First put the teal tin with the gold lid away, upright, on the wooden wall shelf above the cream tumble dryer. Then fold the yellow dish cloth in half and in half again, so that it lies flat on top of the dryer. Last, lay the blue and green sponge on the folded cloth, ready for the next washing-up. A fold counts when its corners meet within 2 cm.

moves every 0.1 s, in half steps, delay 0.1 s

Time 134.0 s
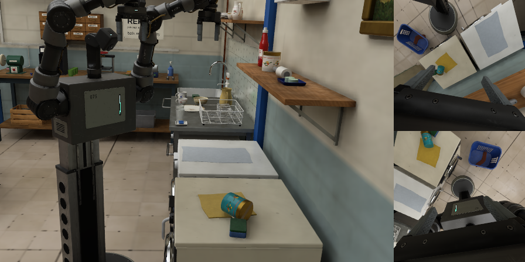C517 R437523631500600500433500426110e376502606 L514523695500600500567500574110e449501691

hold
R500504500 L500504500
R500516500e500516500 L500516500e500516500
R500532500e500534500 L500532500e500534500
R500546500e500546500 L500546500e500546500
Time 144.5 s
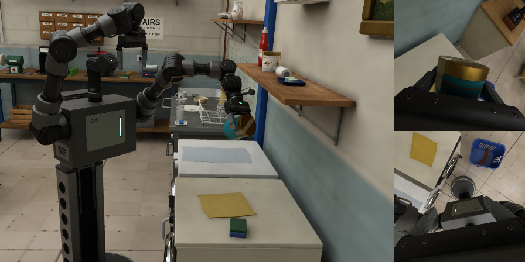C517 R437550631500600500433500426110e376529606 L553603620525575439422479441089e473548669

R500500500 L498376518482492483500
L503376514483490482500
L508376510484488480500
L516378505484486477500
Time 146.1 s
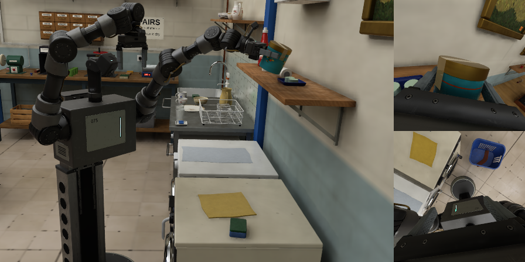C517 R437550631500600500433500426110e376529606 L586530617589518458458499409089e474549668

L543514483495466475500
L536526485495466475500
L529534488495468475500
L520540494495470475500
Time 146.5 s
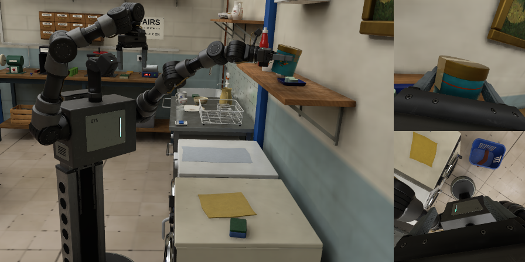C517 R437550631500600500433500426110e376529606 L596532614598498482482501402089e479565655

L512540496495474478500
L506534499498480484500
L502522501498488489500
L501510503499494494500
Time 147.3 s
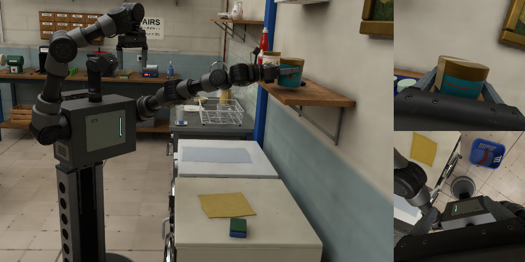C517 R437550631500600500433500426110e376529606 L599541613599484500500499400089e480576648

hold
L503508499
L504518501
L504522501
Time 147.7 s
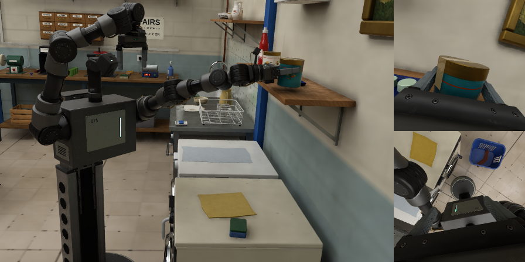C517 R437550631500600500433500426110e376529606 L599542613599484500500499400089e480577648

L503518499
L500512500
L499510502
hold
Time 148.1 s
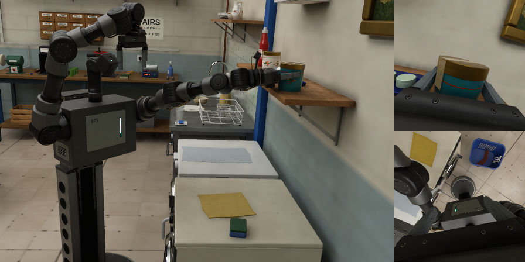C517 R437550631500600500433500426110e376529606 L599545613599484500500499400089e479579646

hold
hold
hold
L502504501502500501521
hold
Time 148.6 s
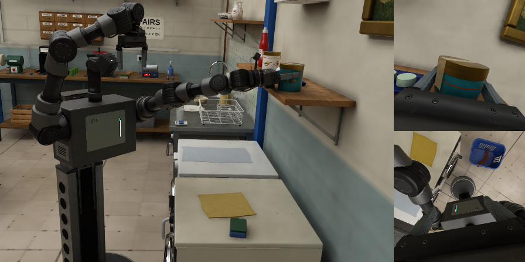C517 R436550631500600500433500426110e376529606 L599545613598483500500499400091e479579646

hold
hold
hold
hold
Le503510495
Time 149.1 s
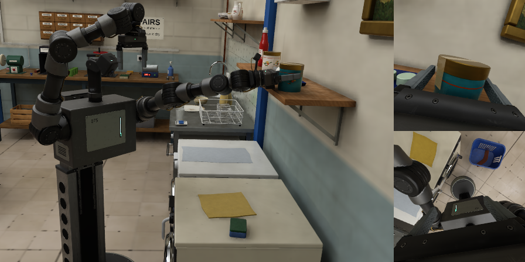C517 R437550631500600500433500426110e376529606 L599546613599483500500500400110e479579646

Le504520493
Le509522494
Le512518496
hold
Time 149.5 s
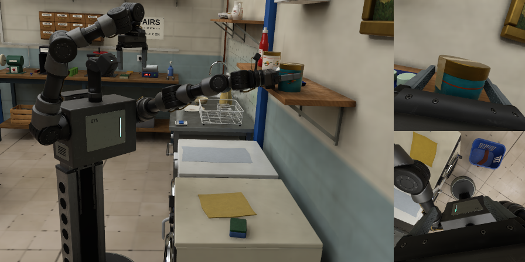C517 R437550631500600500433500426110e376529606 L600546613599483500500500400110e480583645

Le516514501
hold
Le518514505
Le521508509
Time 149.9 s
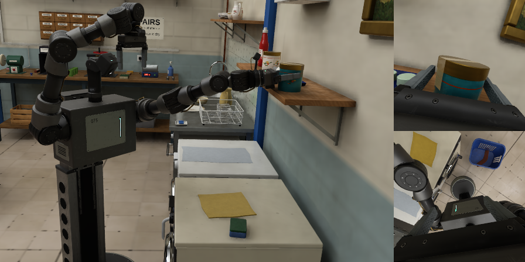C517 R437550631500600500433500426110e376529606 L599546613599483500500500400110e483585645

Le524510511
hold
L492500502501498503500e510502507
L474494500499500504500e486506488
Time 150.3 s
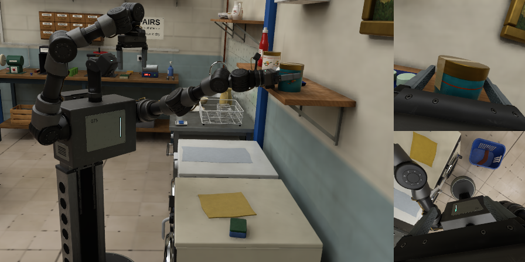C517 R437550631500600500433500426110e376529606 L599546613599483500500500400110e486587647

L454486501500502507500
L438482500501504510500
L435476500501510513500
L446474503502518518500
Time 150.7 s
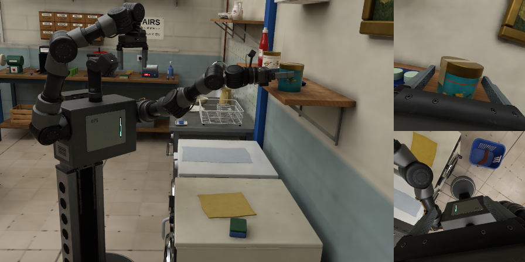C517 R437550631500600500433500426110e376529606 L590544613599489498498500400110e477588641

L457476510503522524500
L463480516505526525500
L465488517507528526500
L466492519508528527500
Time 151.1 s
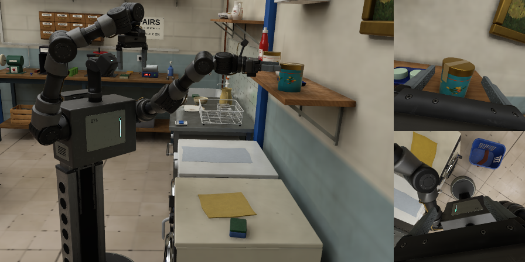C517 R437550631500600500433500426110e376529606 L581539615598504481481501402110e472579642

L468496520510528528500
L470498521511528527500
L469500522510528525500
L469506522510528525500
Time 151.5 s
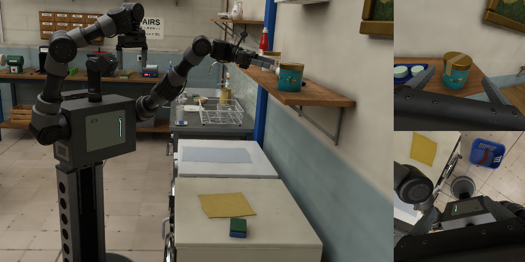C517 R436550631500600500433500426110e376529606 L575538619590524464462503407110e473567650

L466510523510528528500
L466516526513528528500
L468520527512524522500e500436565
L469528525511520519500e479442551
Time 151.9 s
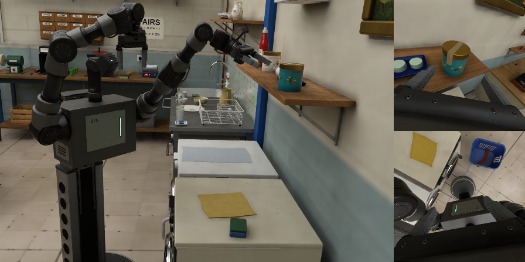C517 R437550631500600500433500426110e376529606 L569540623578540452447501415110e476558660

L468534520512516518500e471452536
L467540521515514517500e476460532
L465554525517516518500e478464533
L460568531520520520500e480464537
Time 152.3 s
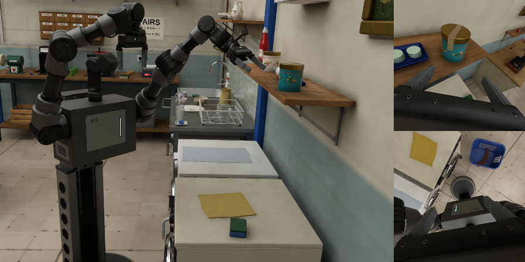C517 R436550631500600500433500426110e376529606 L562548628565554447436501423110e470546669

L458578535522522524500e487468542
L458580535524522525500e495472540
L462586532523522523500e504480531
L468592527523522523500e506490523
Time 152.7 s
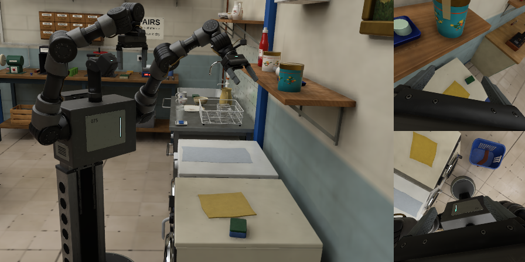C517 R437550631500600500433500426110e376529606 L555561634549569448426501432110e468541675

L476602518524520518500e509498511
L484610513525518516500e509504501
L490616512524518514500e513510494
L492618512524518514500e520514492
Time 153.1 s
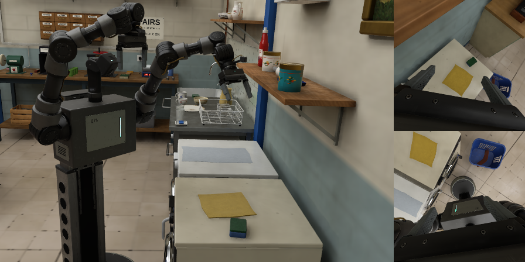C517 R437550631500600500433500426110e376529606 L549585639530584455416502446110e469541677

L493616510524518514500e528524480
L493616510524516514500e534536467
L493616510524516514500e534546460
L493616510524516514500e533552457
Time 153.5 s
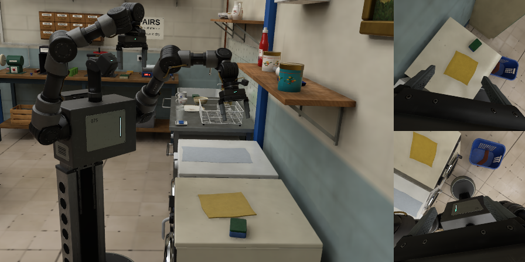C517 R437550631500600500433500426110e376529606 L548608641517593467410501457110e475548671

L495614511522516510500e528552454
L496614514522514507500
L496614514520512506500
L494612513520512506500
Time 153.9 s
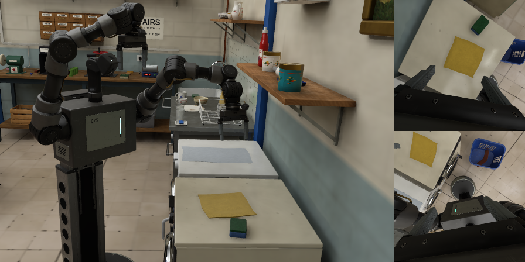C517 R437550631500600500433500426110e376529606 L547632643508598481406501467110e480559662

L494612513518512505500
L496612514518512505500
L497598512516510505500
L496582509514508504500
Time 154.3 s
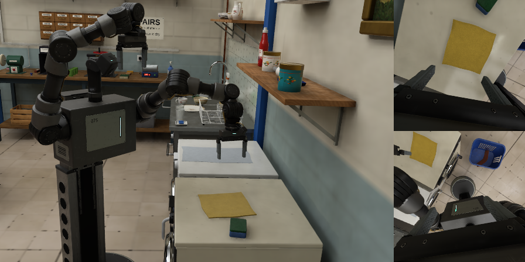C517 R437550631500600500433500426110e376529606 L546654646502600493403501475110e484573653

L497560508511506502500
L498540506506504502500
L498518503503502502500
L499506502
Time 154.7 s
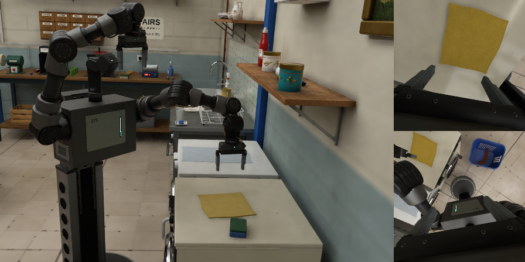C517 R437550631500600500433500426110e376529606 L546665647500600499402500479110e485578650

hold
hold
hold
L497514501
L493532503e498514492
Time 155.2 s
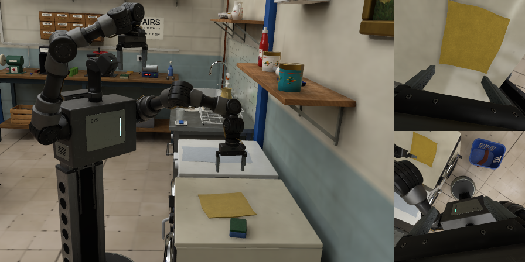C517 R437550631500600500433500426110e376529606 L546666647500600500402500479110e486580650

L491554506e497524486
L488568507
L487582508
L487586508
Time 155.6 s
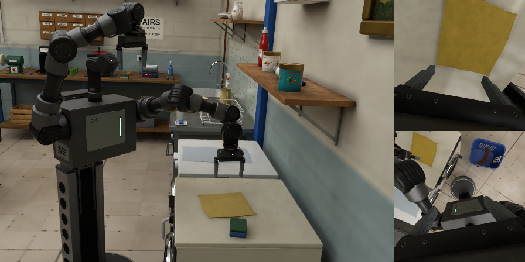C517 R437550631500600500433500426110e376529606 L544678648499600500402499479110e486587647

L490578508
L491566506
L496552502
L497540501
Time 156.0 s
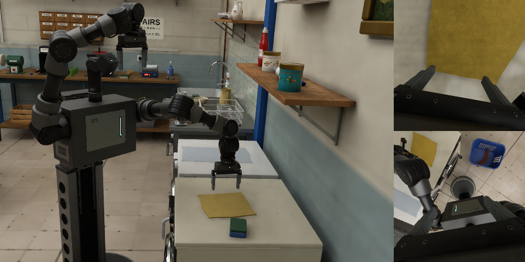C517 R437550631500600500433500426110e376529606 L542692650499600500402499479110e487594645

L498528499
L500520500
L500518500
L500516500
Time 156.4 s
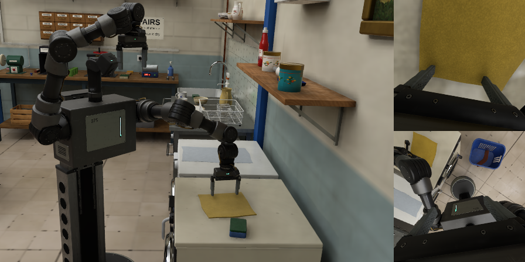C517 R437550631500600500433500426110e376529606 L542699650500600500402500479110e488599644

L500510500
L500510500500500500500
hold
hold
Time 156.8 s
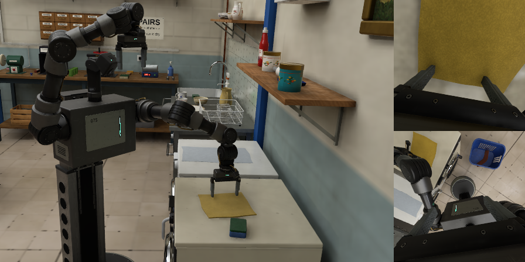C517 R436550631500600500433500426110e376529606 L542699650500600500402500479110e488600644

hold
L502506508
L504504519
L509504534
L512504547e519498515
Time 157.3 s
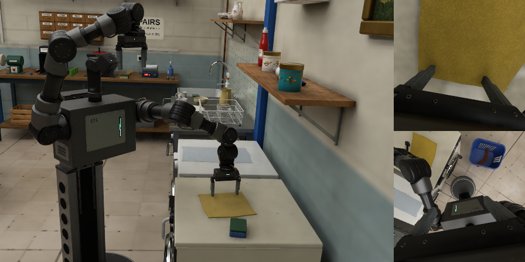C517 R436550631500600500433500426110e376529606 L542699652500600500402500479110e488600644

L515506558e526496522
L514506562e526498522
L514504562
L517506561
